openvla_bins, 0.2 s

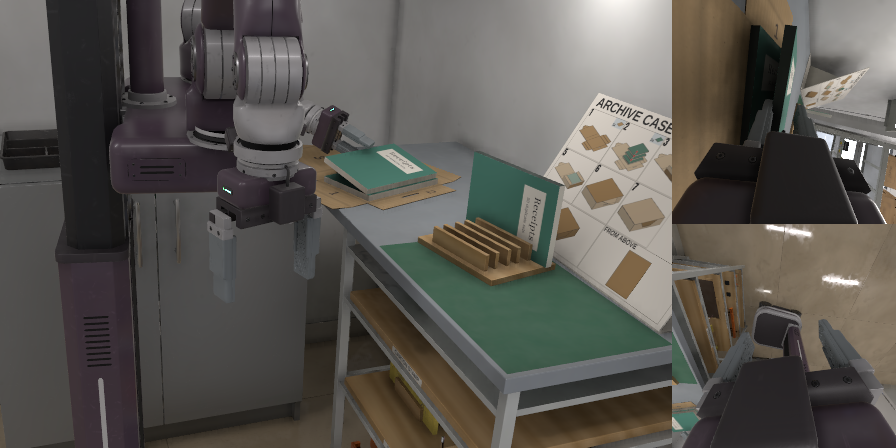R -77 57 828, -5 93 37, -78 20 -60, 94. L 65 -167 1725, 81 53 -25, 29 -73 -62, 32. Base. Camera 552, 5 -92 -38

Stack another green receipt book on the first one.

128 128 128 128 128 128 255 128 135 130 148 122 144 96 128 128 128
